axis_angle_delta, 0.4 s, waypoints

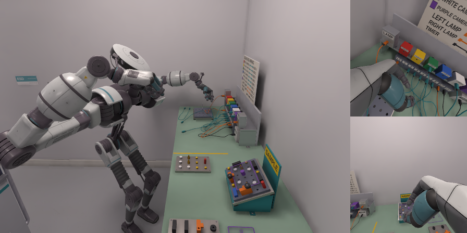R 495 -205 524, 11 62 -78, 96 15 25, 9, tips 21 37 153, 23 79 155, 9 54 92. L 291 714 189, 51 -58 -64, -38 -81 44, 13, tips 22 -35 153, 23 -81 155, 9 -54 93. Base. Camera 1070 -854 786, -55 74 -40, 81 58 -4

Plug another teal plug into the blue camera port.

right position: 0.0 0.0 0.0; gripper: 0.9; thumb: 0.0 0.0 0.0; index: 0.0 0.1 0.0; middle: 0.0 0.0 0.0
left position: -0.8 -4.9 0.5; rotation: 0.04 0.01 -1.00 27.2; gripper: 1.3; thumb: 0.0 0.0 0.0; index: 0.0 0.0 0.0; middle: 0.0 0.0 0.0
base: 0.0 0.0 0.0
